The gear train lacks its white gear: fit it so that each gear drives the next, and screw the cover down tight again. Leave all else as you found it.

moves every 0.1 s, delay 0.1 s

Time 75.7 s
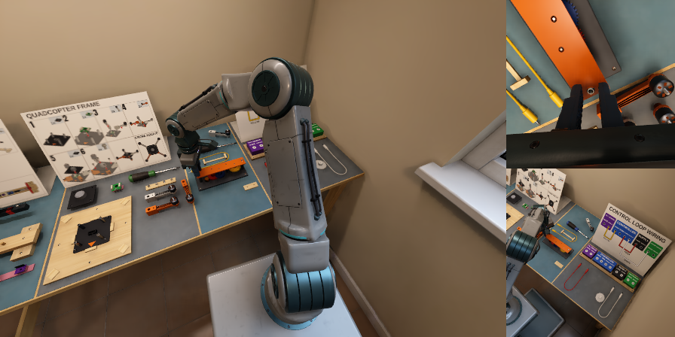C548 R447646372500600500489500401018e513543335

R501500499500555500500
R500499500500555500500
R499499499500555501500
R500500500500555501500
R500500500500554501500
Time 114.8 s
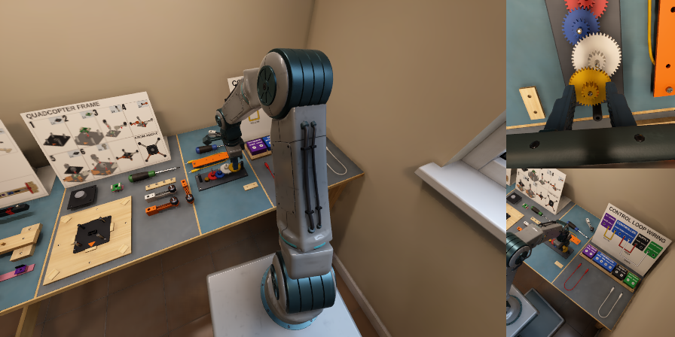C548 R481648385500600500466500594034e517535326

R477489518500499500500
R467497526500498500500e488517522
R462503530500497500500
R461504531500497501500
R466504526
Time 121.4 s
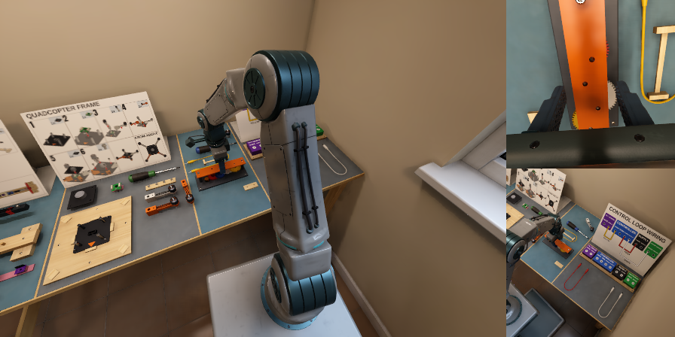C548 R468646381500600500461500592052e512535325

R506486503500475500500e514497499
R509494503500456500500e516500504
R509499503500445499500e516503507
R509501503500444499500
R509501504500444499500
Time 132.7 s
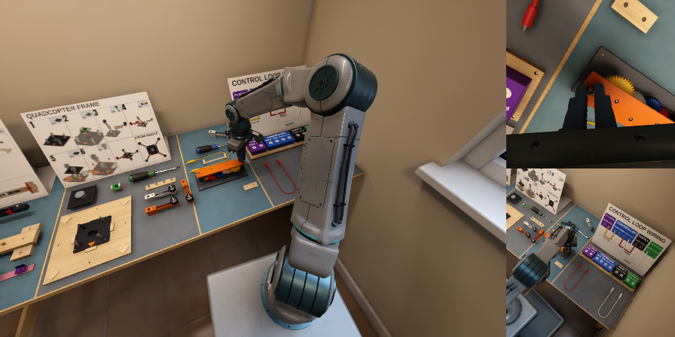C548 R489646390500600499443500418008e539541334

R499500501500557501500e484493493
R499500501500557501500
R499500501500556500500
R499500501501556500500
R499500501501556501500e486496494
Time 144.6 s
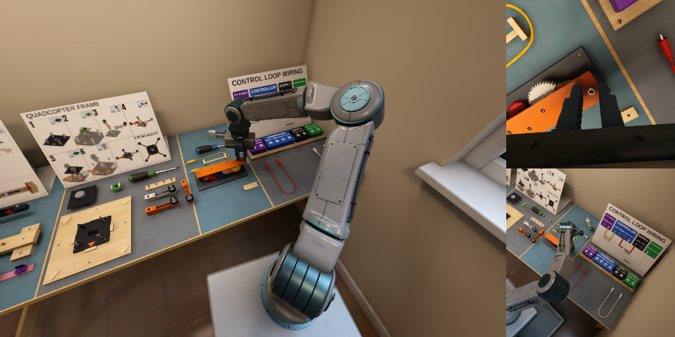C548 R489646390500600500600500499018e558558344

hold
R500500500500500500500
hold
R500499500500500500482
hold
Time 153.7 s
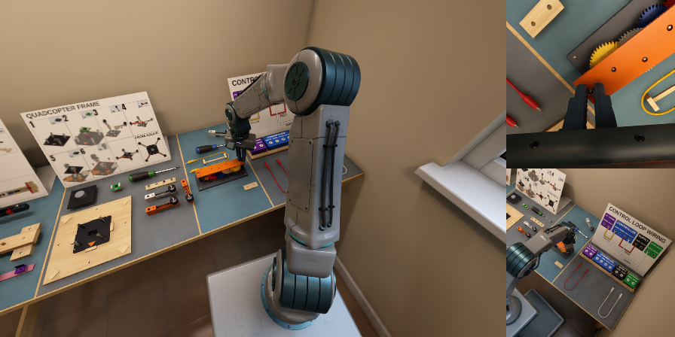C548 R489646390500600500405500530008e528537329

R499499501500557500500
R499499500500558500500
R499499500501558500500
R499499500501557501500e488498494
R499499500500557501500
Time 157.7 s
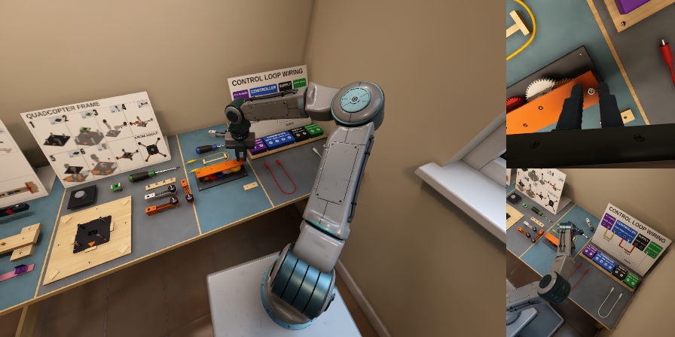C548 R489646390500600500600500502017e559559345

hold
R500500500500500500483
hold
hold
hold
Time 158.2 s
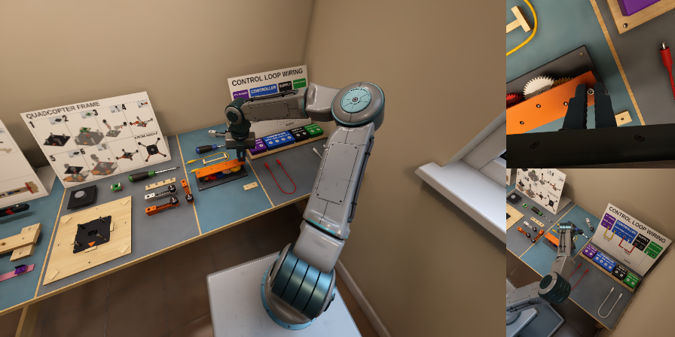C548 R489646390500600500600500505008e559559345

R500500500500512500500
R499500500500533501500
R499500500500549501500
R499499500500555501500e485483491
R499499500500555500500
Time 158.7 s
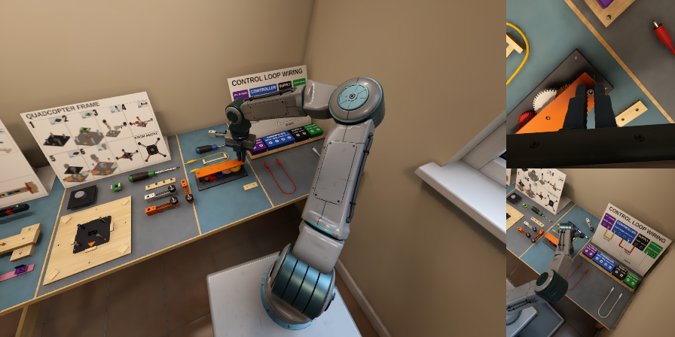C548 R489646390500600500594500466008e556555343

R499499500500555500500
R499499500500555501500
R499499500500556501500e484486491
R499499500500556501500
R499499500500555500500
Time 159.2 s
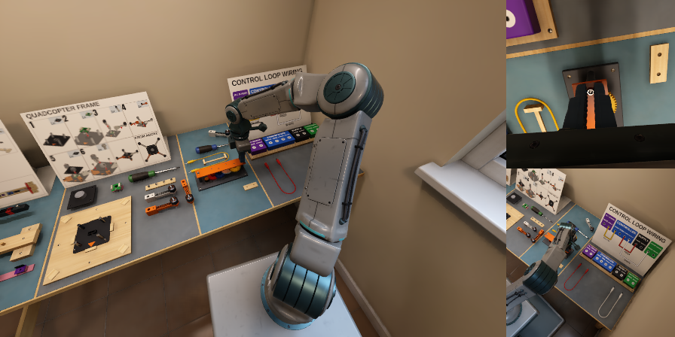C548 R489647390500600500523500403008e547547338

R499499500500555500500
R499499500501555501500
R498499501501555501500e484491492
R498499501500555501500
R499499501500555501500
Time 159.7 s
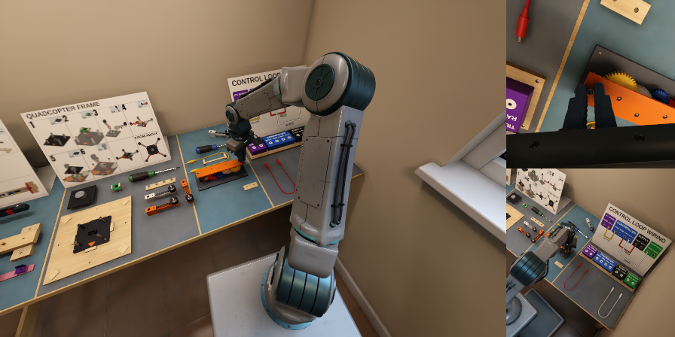C548 R489647390500600500431500427008e537541333

R499499501501556501500
R499499501501556501500
R499499501500555501500e486495494
R499499501500555501500
R499499501500555501500
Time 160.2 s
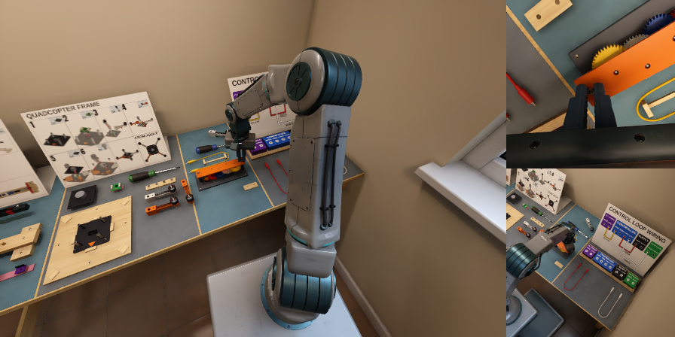C548 R489647390500600500402500517008e529537330

R499499501500555500500
R499499501500555500500
R499499500501556501500e488497494
R499499500501556501500
R499499500500555501500
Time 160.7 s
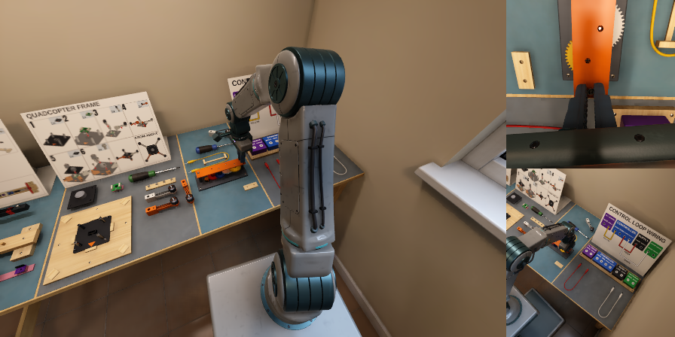C548 R489647390500600500460500592008e521535327

R500499500500555500500
R500499500500555500500
R500499500500556501500
R500499500500544501500
R500499500500523500500
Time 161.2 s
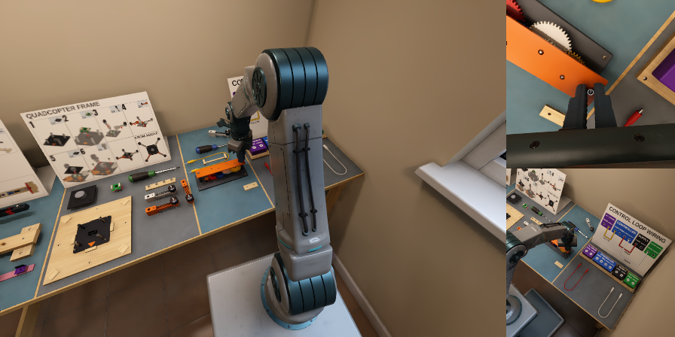C548 R489647390500600500555500584008e514535324

hold
hold
R500500499
hold
hold
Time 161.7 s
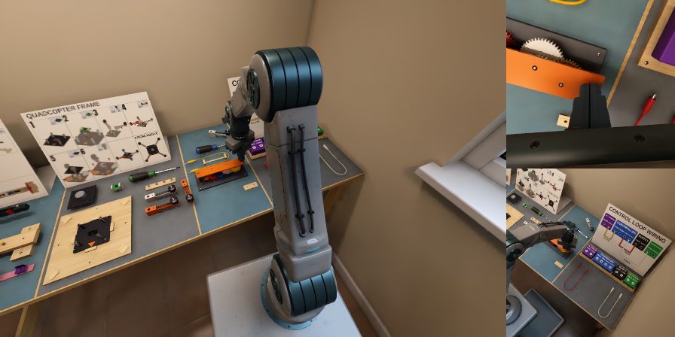C548 R489646390500600500570500571000e513534324

R500501500
hold
R500500500500500500519
hold
hold
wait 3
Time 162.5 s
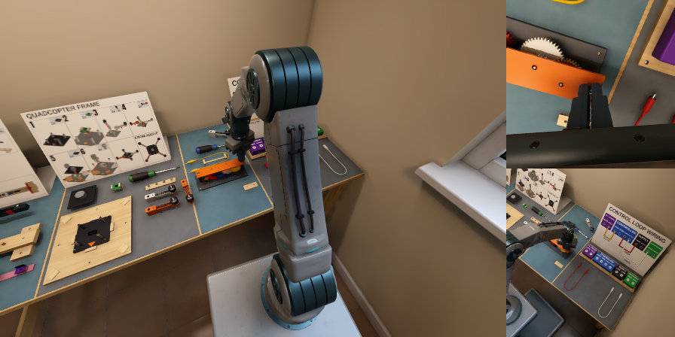C548 R489646390500600500570500571017e513534323

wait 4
R500499500
R500498501
hold
hold
R500498500
R499490500
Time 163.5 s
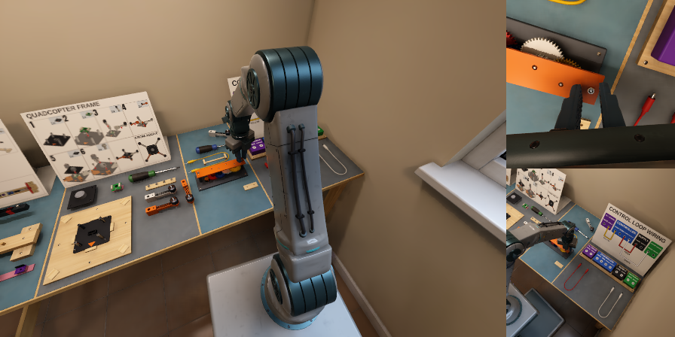C548 R489646390500600500570500571019e513534323

R498481499500497500500
R495481497500484500500
R491487496500468499500
R488495495500454499500
R486499495500446499500
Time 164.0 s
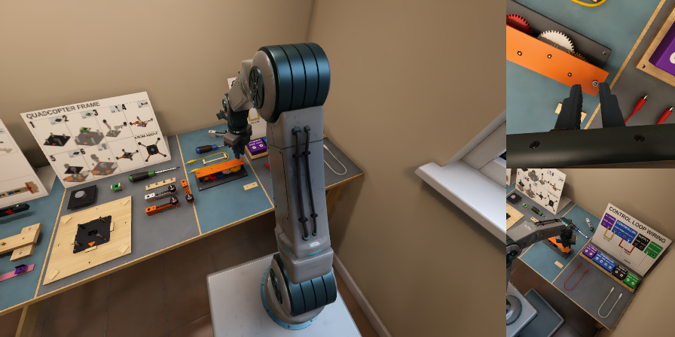C548 R487639389500600500553500585019e514532320

R486501494500444500500
R486502494500443500500e509502505
R487502494500443500500
R487501494500443499500
R486501494500443499500
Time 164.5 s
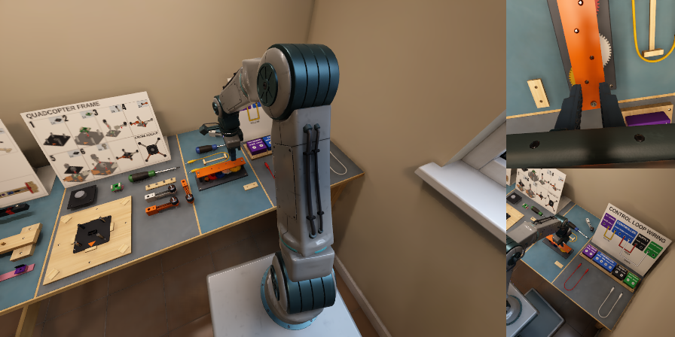C548 R480639386500600500458500591019e517533322

R486501494500443499500
R487501495500443500500
R486501494500443500500e509505510
R486501494500443499500e510506511
R487501495500443499500
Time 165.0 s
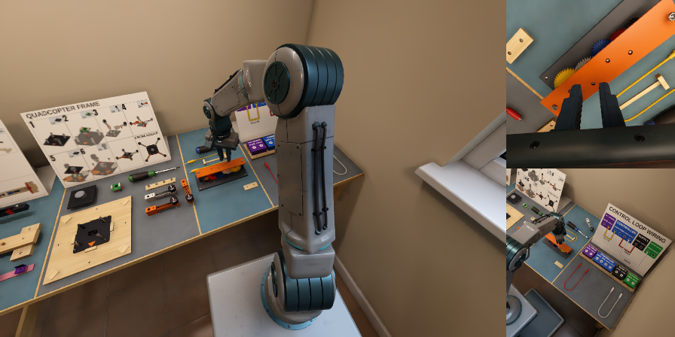C548 R472640383500600500401500512019e520534325

R486501494500443499500
R486501494500443499500
R486501494500443499500
R487501495499444500500e510510515
R486501494500443500500e510511516
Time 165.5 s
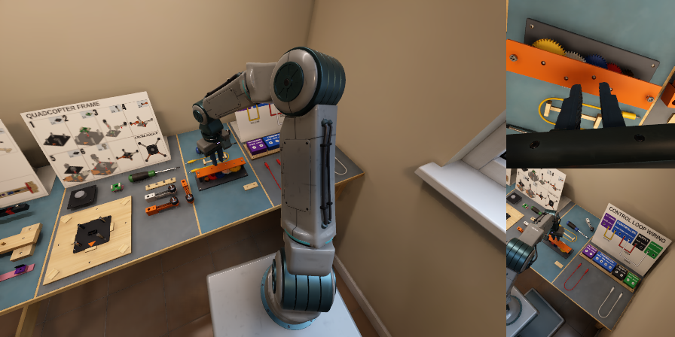C548 R466640380500600500438501422019e524538330

R487501494500443500500e509512516
R486501494500443499500e507513516
R486501495500443499500e507515517
R486502495500443500500e506516517
R487501494500443500500e506516516
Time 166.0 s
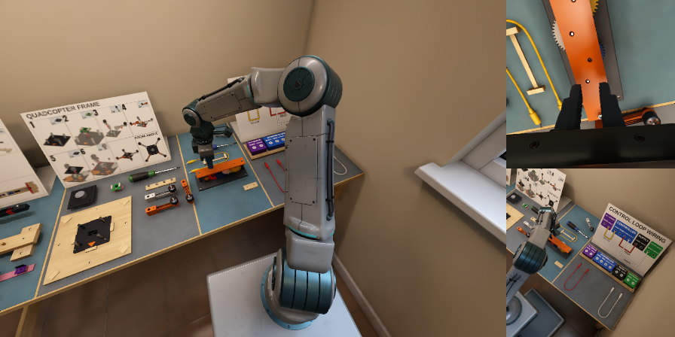C548 R458641377500600500534500406019e528544339

R487501494500444499500e505517517
R487501494501444500500e504518517
R486502494500443500500e502519517
R486502494500444500500e501520517
R487503495500448499500e499520516
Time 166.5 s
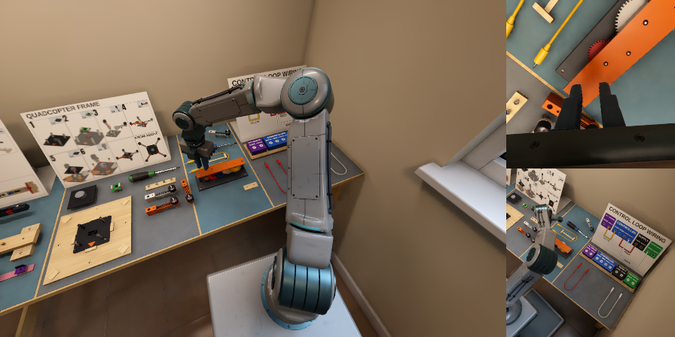C548 R452641374500600500598500479019e530553347

R489505496500456500500e498518514
R492509497500473500500e498513509
R496511498500489500500e498508505
Re499504502
R500502499
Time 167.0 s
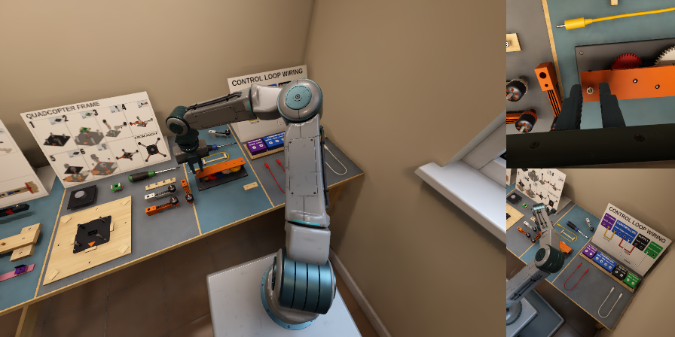C548 R447645372500600500591500540019e529561353

hold
hold
R500501500
R500502500500500500481
hold
hold
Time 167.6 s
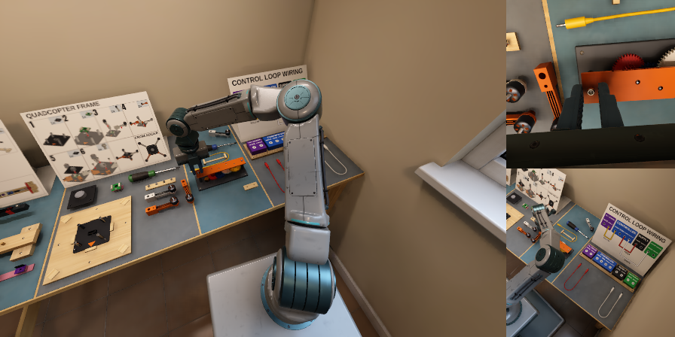C548 R447646372500600500591500540008e529562354

R500501500
R500501500500504500500
R500501500500523500500
R500501500500544500500
R500501500500555500500e491482487
R500501500500557500500
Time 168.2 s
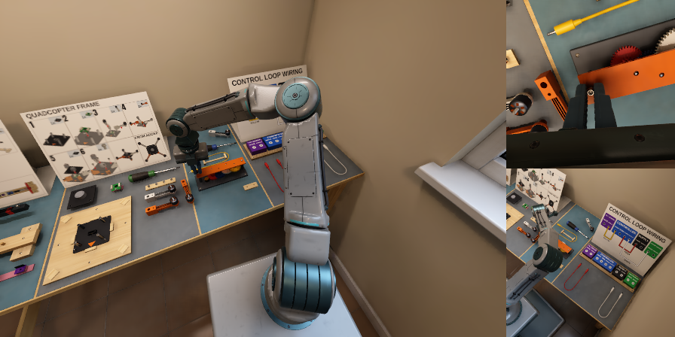C548 R447646372500600500599500511008e527558351

R500501500500557500500
R499501500500557501500e488484486
R499501500500557501500
R499501500500557500500
R499501500500557500500e486488486
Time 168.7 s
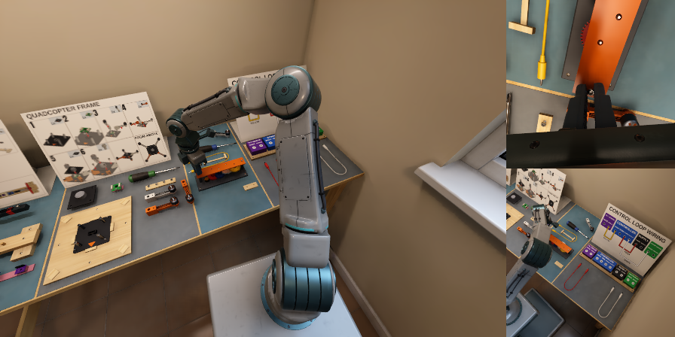C548 R447646372500600499561499421008e521550344

R499501500500557500500
R499501500500557501500
R498501500501557501500
R498501500501557500500e487491487
R498501501500557500500
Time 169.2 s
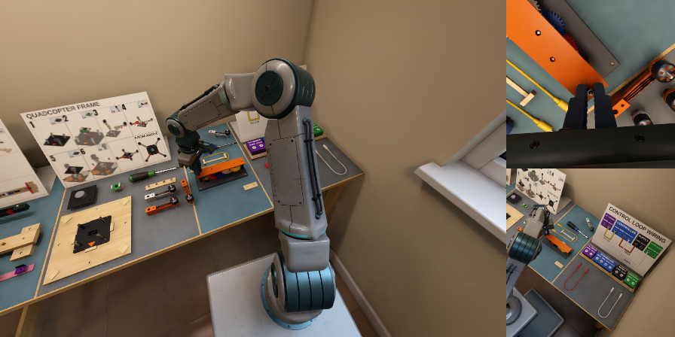C548 R447646372500600499465500406008e514543336

R499501501500558501500
R499501501500558501500
R499501501500557501500
R499501501500557501500
R499501500501557500500
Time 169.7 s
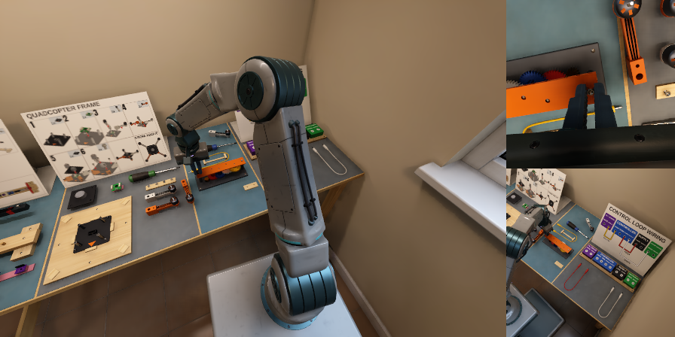C548 R447646372500600499402500481008e507540330

R499501500500557500500e489496490
R499501500500557501500
R499501500500557501500
R499501500500557500500
R500501500500557500500
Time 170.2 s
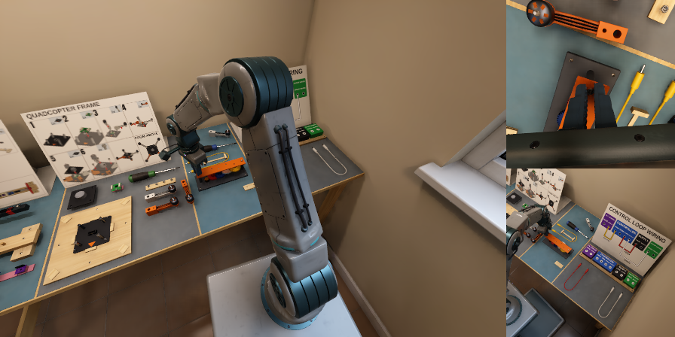C548 R447646372500600499433500574008e501538324

R500501500500557500500
R500501500500554500500e491499492
R500500500500535500500
hold
R500500500500502500500
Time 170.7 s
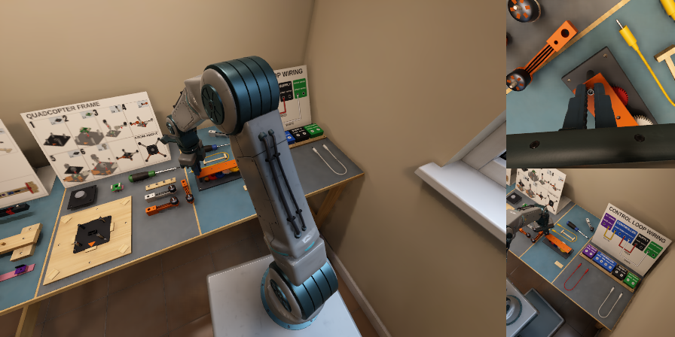C548 R447646372500600500516500599008e496537319

hold
R500500500500496500510
R500500500500477500500
R500500500500457500500
R500500500500445500500
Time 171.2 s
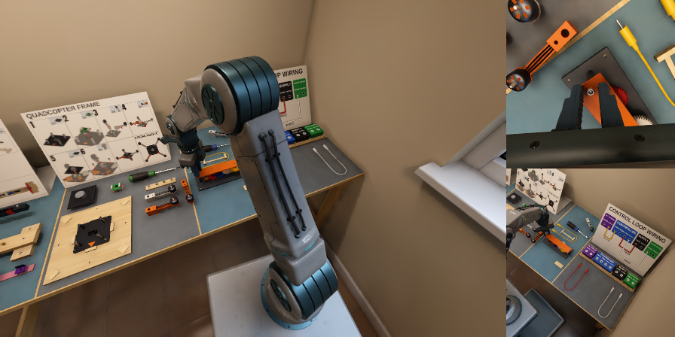C548 R447646372500600500506500600018e497537320

R500500500500443500500
R500501500500443500500
R500501500500443500500e514504513
R500500500500442499500
R501499501500443499500
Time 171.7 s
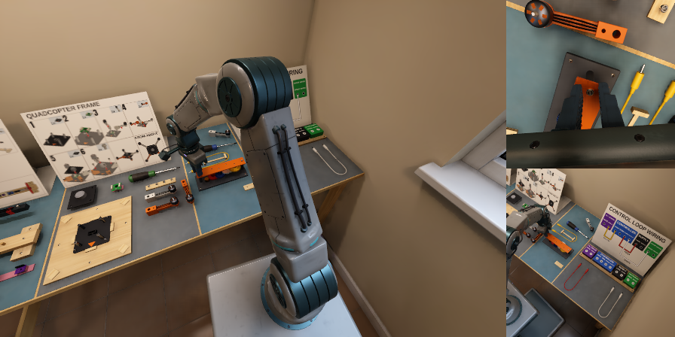C548 R447646372500600499420500559018e502538325

R500500500500443500500
R500501500500443500500
R500500500500443500500e514506514
R500499500500443499500
R501500500500443499500
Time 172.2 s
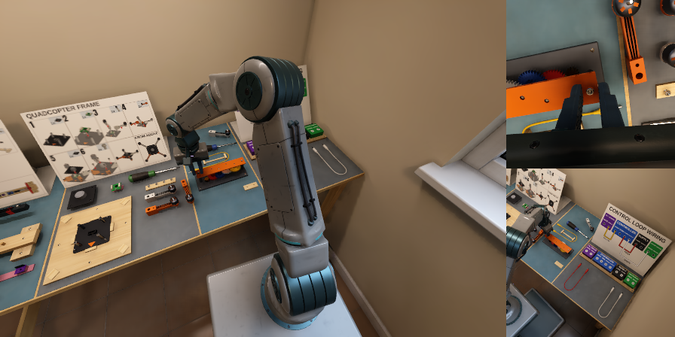C548 R447646372500600500407500462018e509540331

R500500500500443500500
R500500500500443500500e515510515
R501500501500443500500
R500501500500443500500
R500500500500443499500
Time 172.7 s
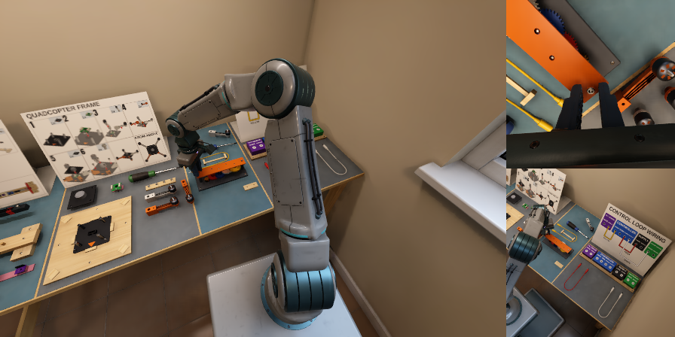C548 R447646372500600499484500401018e516545338

R500500500501443499500e514514516
R500500500500443500500
R500501500500443500500
R500500500500443500500
R500500500500443500500
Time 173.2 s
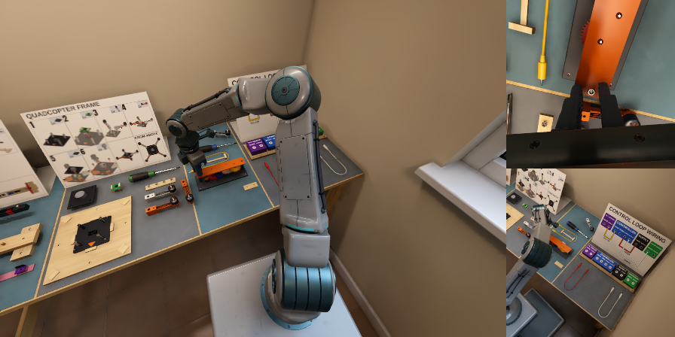C548 R447646372500600500575500434018e523552346

R501500500500443499500e512519515
R500500500501443499500
R500500500500446500500
R500500500500465500500
R500501501500486500500
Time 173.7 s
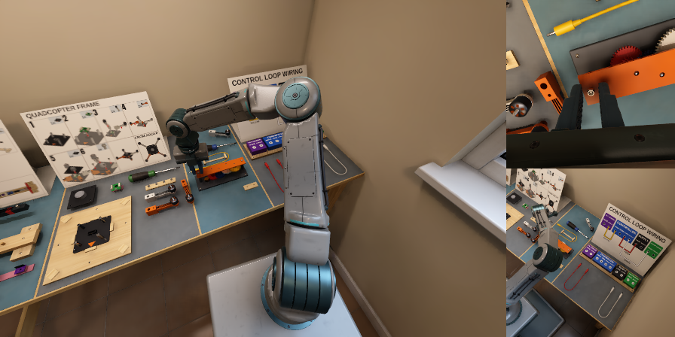C548 R447646372500600500596500529018e528560353

hold
R500500499
R500500500500501500482
hold
R500500500
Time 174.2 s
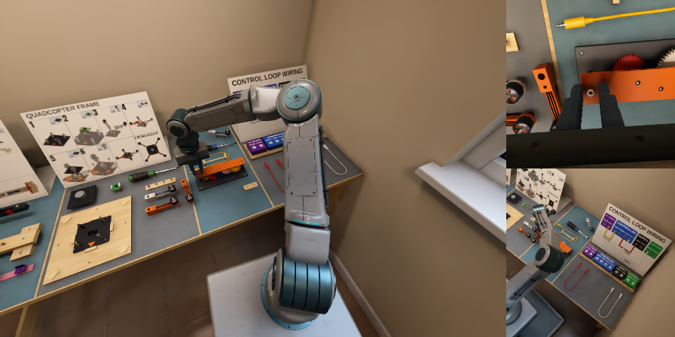C548 R447646372500600500592500540010e529561353

hold
R500500500500504500500
R500500500500522500500e498495497
R500500500500542501500
R500500500500554501500
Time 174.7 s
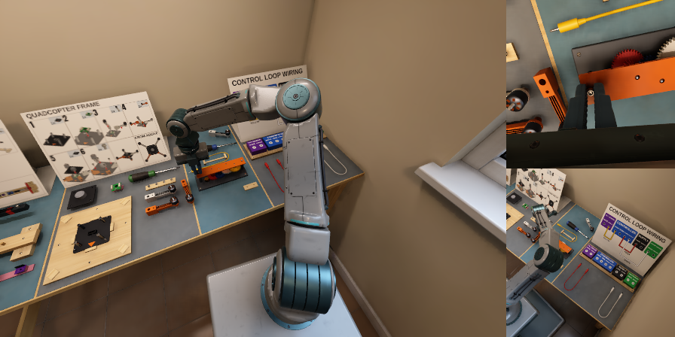C548 R447646372500600500598500520008e528560353

R500500500500556500500
R500500500500556500500e488484486
R499500500500556500500
R499500500500556500500
R499500500500556500500
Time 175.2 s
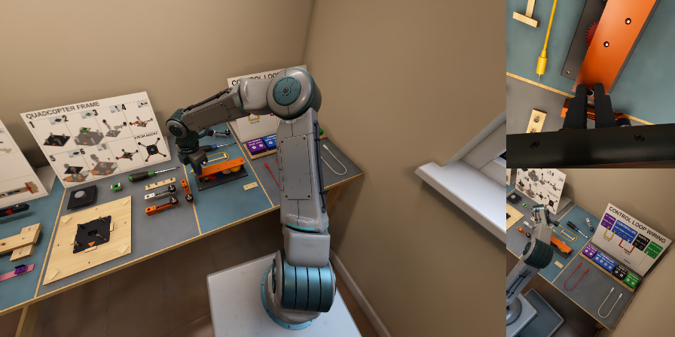C548 R447646372501600500570499429008e523552346

R499500500500556501500
R499500500500556501500e488489487
R499500500500556501500
R499500500500556501500
R499500501500556500500
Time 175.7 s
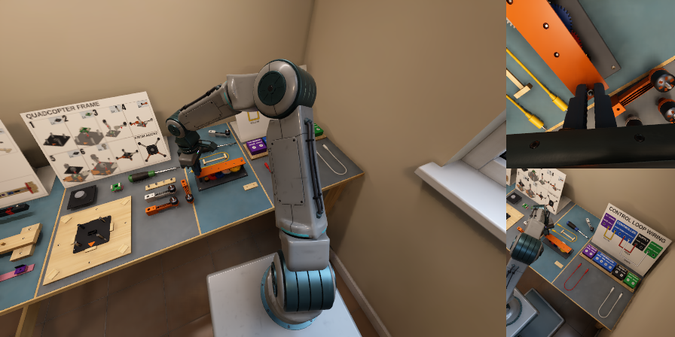C548 R447646372500600499478499402008e516545338

R499500501500556500500
R499500501500556500500e488493489
R499500501501556501500
R499500501501556501500
R499500501501557501500
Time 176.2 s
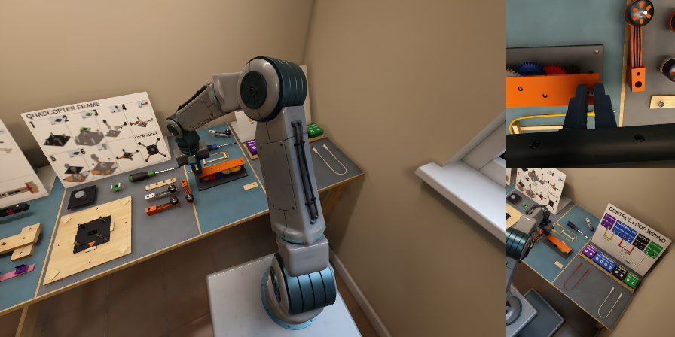C548 R447646372500600499406500466008e509541332

R499500501500557500500
R499500501500556500500
R499500501500556501500e490497491
R499500501500556501500
R500500501500556501500
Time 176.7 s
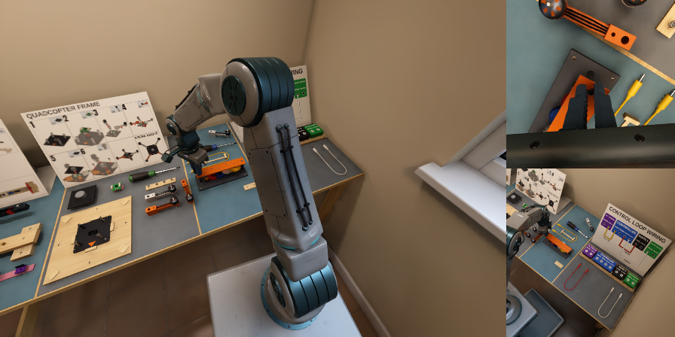C548 R447646372500600499421500561008e503538325

R500500501500556500500
R500500501500556500500
R500500500500556500500
R500500500500556500500e490499491
R500500500500552500500
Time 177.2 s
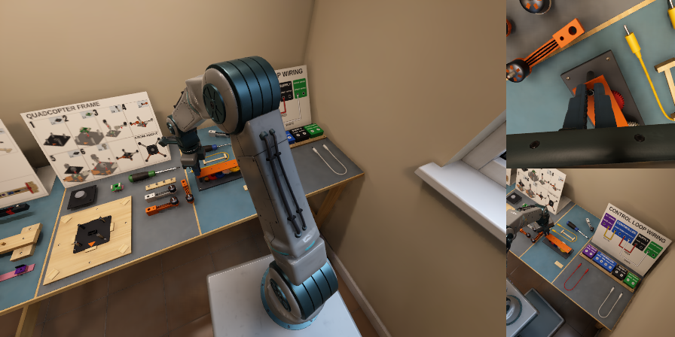C548 R447646372500600499509501600008e497537320

R500500500500534500500
hold
R500500500500502500500
hold
R500500500500496500510
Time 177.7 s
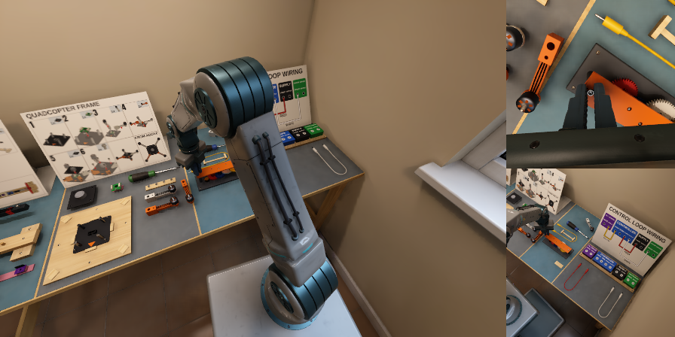C548 R447646372500600500547500588008e494537318

R500500500500478500500
R500500500500458500500
R501500500500446500500
R501500500501444500500e513501511
R500500500501444499500
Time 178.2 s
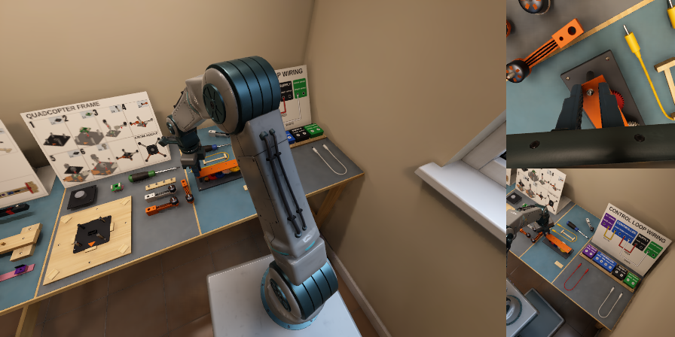C548 R447646372500600499489501599018e497537320

R500500500500444499500
R500500500500443499500
R500500500500444500500
R500500500500444500500e514504513
R500500500500444500500
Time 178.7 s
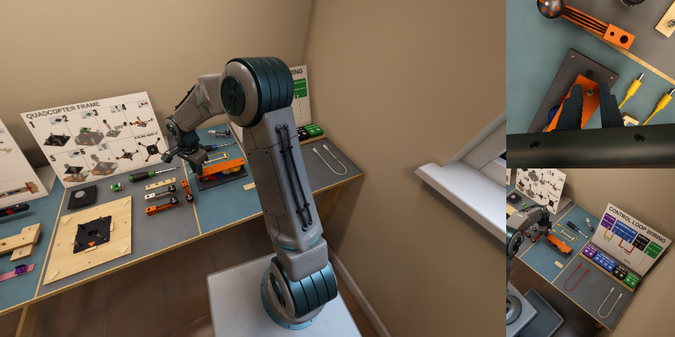C548 R447646372500600500410500545018e502538325

R501500500500444499500
R501500500500444499500
R500500500500444499500
R500500500500444500500e515508514
R500500500500444500500
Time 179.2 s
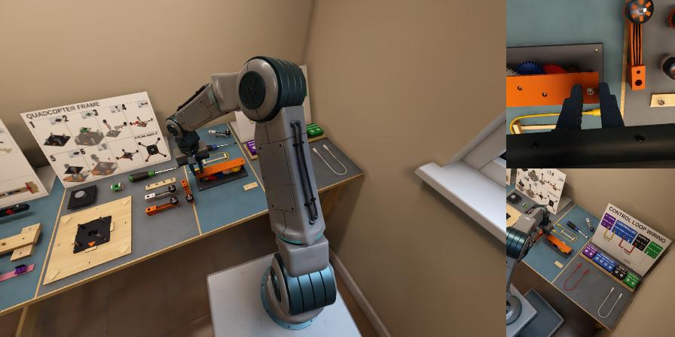C548 R447647372501600500414500448018e509540331

R500500501500444500500
R500500500500444499500
R500500500500444499500
R501500500500444499500e515512516
R500500500500444500500
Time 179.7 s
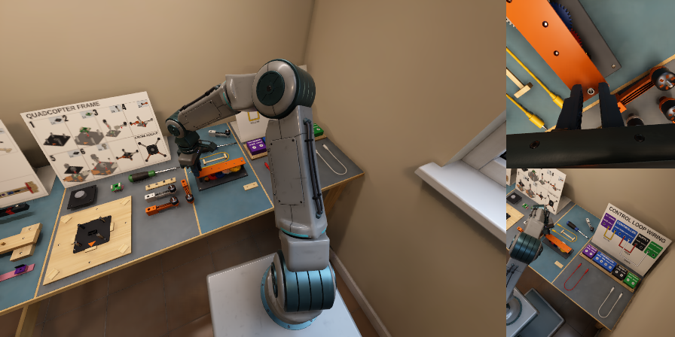C548 R447646372501600500497500400018e516545338

R500501500500444500500
R500500500500444500500
R500500500500444499500e513515515
R500500500500444500500
R500501500500444500500
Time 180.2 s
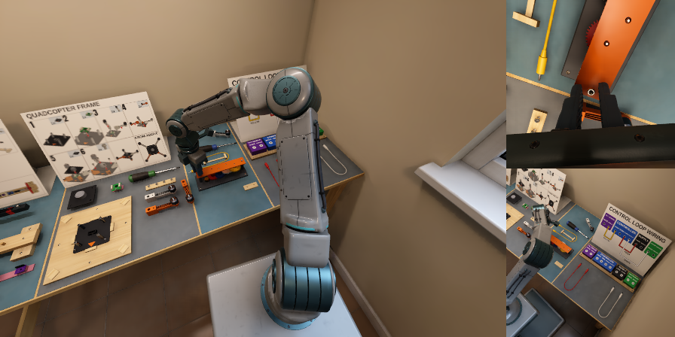C548 R447646372500600500583499444018e523552346

R501500500501444500500e512518514
R500500500501444499500
R500500500500447500500
R500500500500466500500
R501500500500486500500
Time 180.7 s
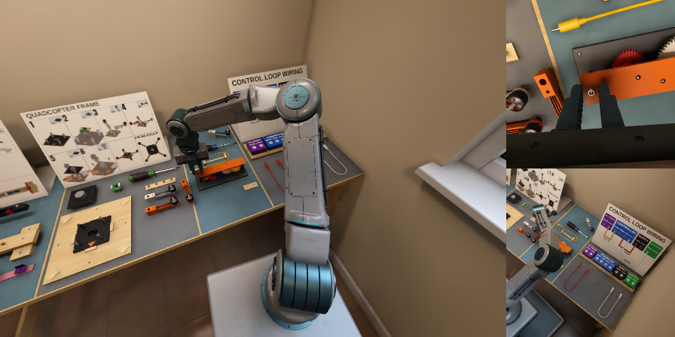C548 R447646372500600500594500535018e529560353

hold
hold
R500500500500501500482
hold
hold
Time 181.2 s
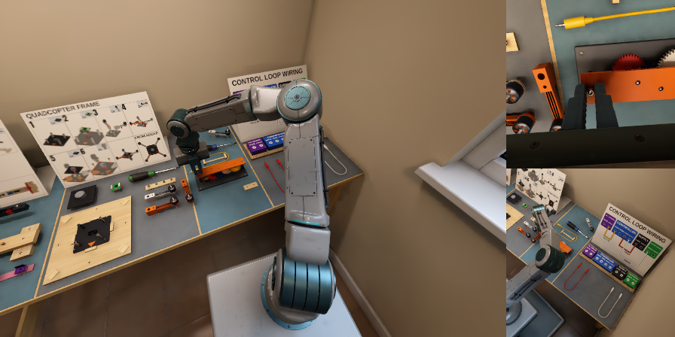C548 R447646372500600500592500540008e529561354

hold
R500500500500504500500
R500500500500523500500
R500500500500544500500e493488492
R500500500500555500500
R500500500500558501500
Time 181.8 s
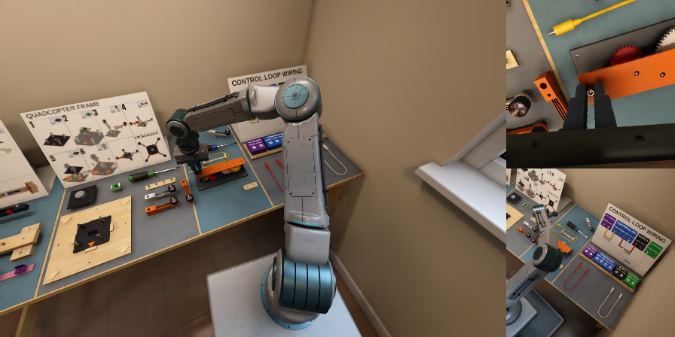C548 R447646372500600500600500510008e527559352

R500500500500558501500
R499500500500558500500
R499500500500558500500e486486486
R499500500500558500500
R499500500500558501500
